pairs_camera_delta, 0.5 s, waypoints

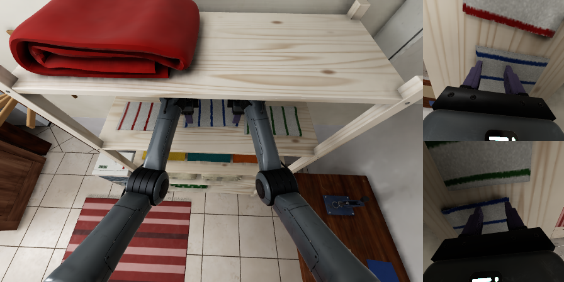R 111 -117 730, 0 45 89, 1 89 -45, 49. L -99 -116 730, 0 45 89, 0 -89 45, 49. Base. Head 0 63. Camera 1879, 0 -46 -89

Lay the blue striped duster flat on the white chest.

R: position x=-6 y=+0 z=+18 rotation rx=-0.1 ry=-0.4 rz=-0.9 | L: position x=-16 y=+6 z=+16 rotation rx=+0.0 ry=-0.7 rz=-1.4 | base forward=+0 left=+0 turn_left=+0.0 | head pan=-0.1 tilt=+0.0
